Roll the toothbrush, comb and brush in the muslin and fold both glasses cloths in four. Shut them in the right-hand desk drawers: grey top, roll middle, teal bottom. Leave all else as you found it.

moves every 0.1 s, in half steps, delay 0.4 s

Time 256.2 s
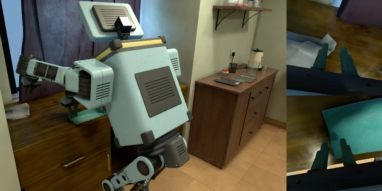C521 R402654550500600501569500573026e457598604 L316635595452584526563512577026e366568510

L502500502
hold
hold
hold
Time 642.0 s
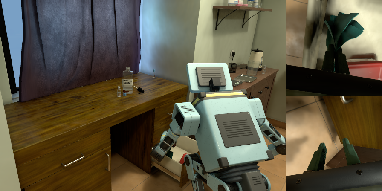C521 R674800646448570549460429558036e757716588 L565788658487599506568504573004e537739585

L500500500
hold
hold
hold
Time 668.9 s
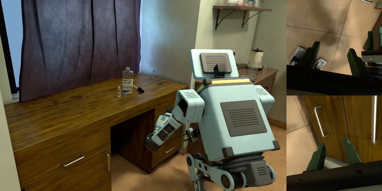C521 R598760679443563553454423543038e702714629 L572729639517598514567479571060e526705569

R500460500e497450494 L500460500e507454495
R500458500e497450494 L500458500e506454497
R500458500e497452494 L500458500e506454497
R500460500e496452496 L500460500e506456497
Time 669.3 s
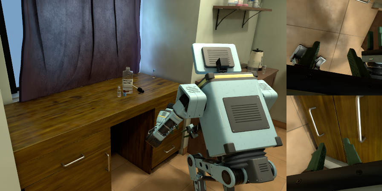C521 R598751679443563553454423544038e701703628 L572720639517598514567479571060e527695569

R500462500e496454496 L500462500e506456497
R500458500e498454496 L500458500e504456498
R500458500e498454496 L500458500e504458498
R500462500e498456496 L500462500e506458497
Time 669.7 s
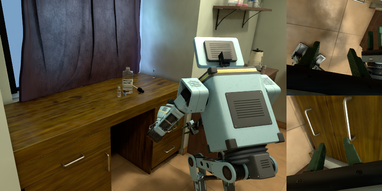C521 R598743680443563553454423543038e701693626 L572712639517598514567479571060e528685567

R500462500e498456496 L500460500e506460499
R500460500e498458496 L500460500e504460498
R500460500e498458498 L500460500e504460500
R498460500e498458498 L500460500e504460500
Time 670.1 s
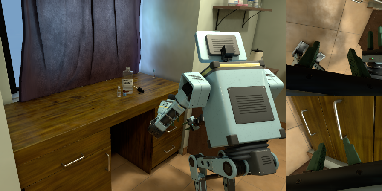C521 R598734680443563553454423543038e700683625 L572703639517598514567479571060e530676567

R498458500e498458498 L500460500e506462501
R500460500e500458498 L500460500e506462501
R502462500e500460498 L500462500e504462500
R500462500e500460496 L500462500e504462500
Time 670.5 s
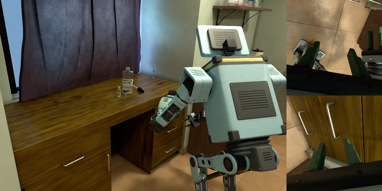C521 R598725680443563553454423543038e700674625 L572694639517598514567479571060e530668566

R500462500e498460496 L500460500e504462500
R500460500e500458498 L498458500e504462500
R500460500e500460498 L500460500e504462500
R500460500e500460498 L500462500e504462500
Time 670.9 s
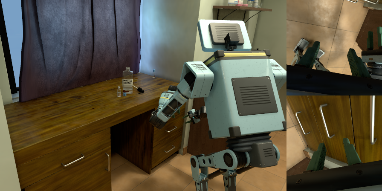C521 R598717680443564552454423544038e699665624 L572686639517598514567479572060e531660566

R500464498e498460496 L500464500498500500500e506462501
R500470498e497460494 L500468500e506462497
R500476498e497464494 L500474498e507466495
R500482500e498476496 L500482498e507478495
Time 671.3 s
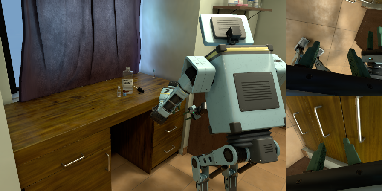C521 R598708680443563553454423543038e699657624 L572677639517598514567479571060e532652566

R500490498e500488498 L500490498e506492499
R500498498e500498498 L500496500
hold
hold
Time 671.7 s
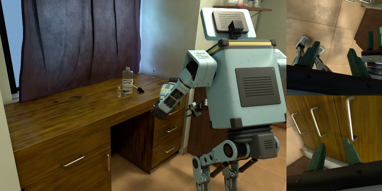C521 R598703679443564552454423544038e698649623 L572672639517598513567479572060e533645565

hold
hold
hold
L500500500
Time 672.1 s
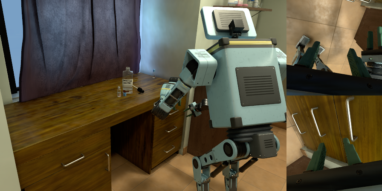C521 R598703679443564552454423544038e698649622 L572672639517598513567479572060e534645565

hold
hold
hold
hold
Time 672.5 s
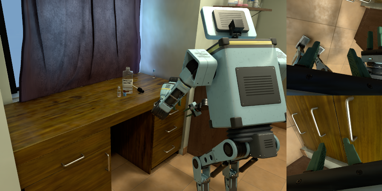C521 R598703679443564552454423544038e698649622 L572672639517598513567479572060e534645565

hold
hold
hold
hold
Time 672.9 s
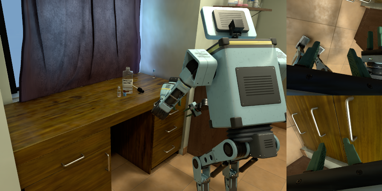C521 R598703679443564552454423544038e698649622 L572672639517598513567479572060e534645565

done
